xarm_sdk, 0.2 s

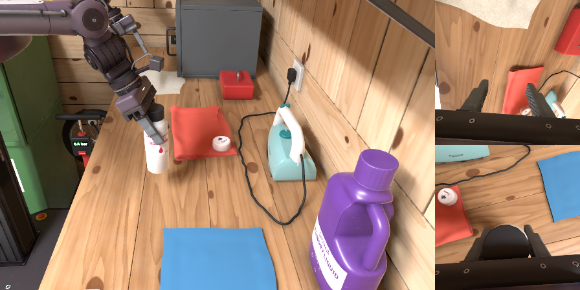R 556 -364 168, 49 -8 -87, -15 -99 0, 52. L 445 119 182, 48 -14 -87, 88 14 46, 60. Camera 614 -1043 584, 9 83 -55, 100 -8 4
right.set_servo_cartesian([556.2, -363.6, 168.0, -179.9, -30.0, -8.8])
right.set_gripper_position(403)
left.set_servo_cartesian([445.4, 118.8, 182.2, 151.9, 10.8, 93.5])
left.set_gripper_position(466)

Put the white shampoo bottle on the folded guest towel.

right.set_servo_cartesian([576.9, -314.4, 170.9, -179.9, -30.0, -8.8])
right.set_gripper_position(327)
left.set_servo_cartesian([445.3, 118.8, 182.2, 151.9, 10.9, 93.5])
